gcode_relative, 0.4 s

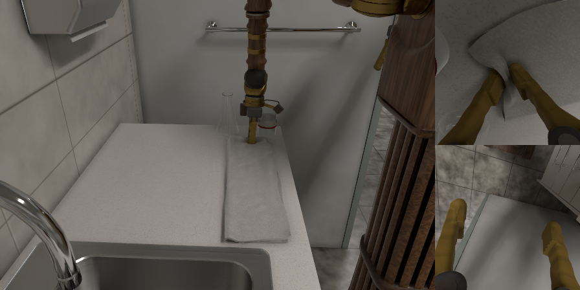R 362 23 256, -1 0 -100, 0 100 0, 100. L 305 469 17, -12 3 -99, -99 -5 12, 7. Camera -712 521 538, 88 6 -47, 6 -100 -1

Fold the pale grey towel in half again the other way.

T2 G91 G1 X-1.9 Y0.5 Z30.8 A0.0 B0.0 C0.0 S6.8
